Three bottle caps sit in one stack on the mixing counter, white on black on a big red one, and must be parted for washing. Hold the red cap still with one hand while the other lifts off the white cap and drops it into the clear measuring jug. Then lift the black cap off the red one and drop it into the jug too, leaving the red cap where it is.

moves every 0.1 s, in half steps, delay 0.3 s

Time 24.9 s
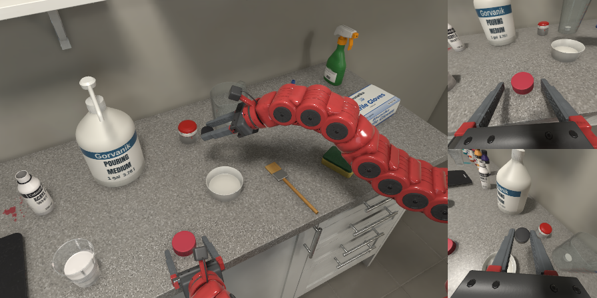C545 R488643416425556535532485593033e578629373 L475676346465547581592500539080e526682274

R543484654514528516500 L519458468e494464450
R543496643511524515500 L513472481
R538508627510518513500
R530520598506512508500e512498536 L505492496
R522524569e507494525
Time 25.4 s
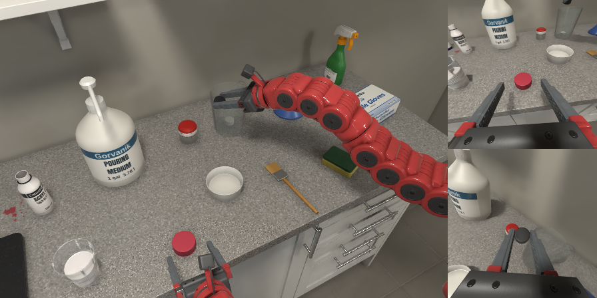C545 R495640445429545554552481584033e582630382 L479667338466547581592500539080e524674263

R516518541e498496510
Re498498505
hold
hold
hold
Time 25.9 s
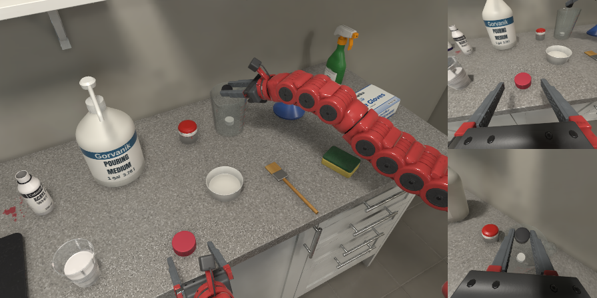C545 R500644459430541559556481580033e584630387 L479667337466547581592500539080e524674262

hold
hold
hold
R501496497
hold
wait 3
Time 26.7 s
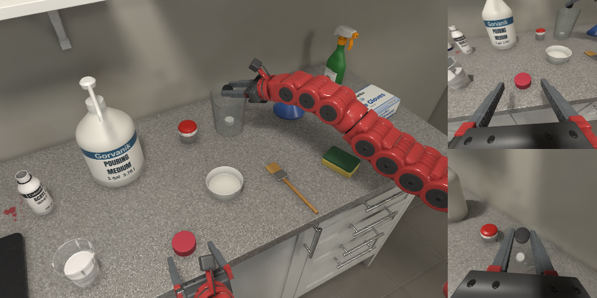C545 R500644459430541559557481580033e584630387 L479667338466547581592500539080e524674262

R502496499501500502540
R504496498501500502540
R504496498500500500540
R504498498500500500532
hold
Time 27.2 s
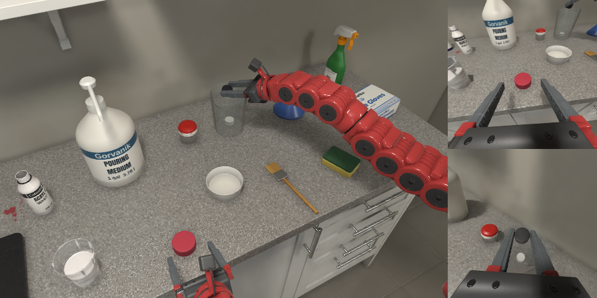C545 R499644459430540559557481580048e584630387 L479667337466547581592500539080e524674262

hold
R505494498
R515480489
R532462477
R550440460
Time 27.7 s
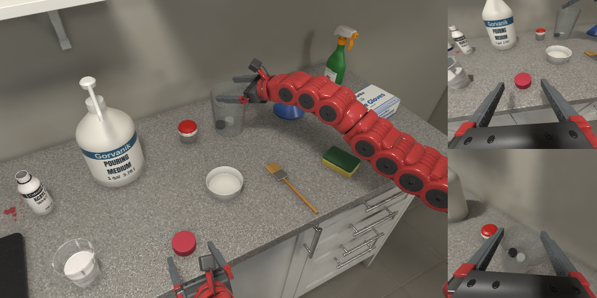C545 R500644459430541559557481580080e584630387 L479667338466547581592500539080e524674262

R565426450
R563424450
R556436458
R536458473
L502498499
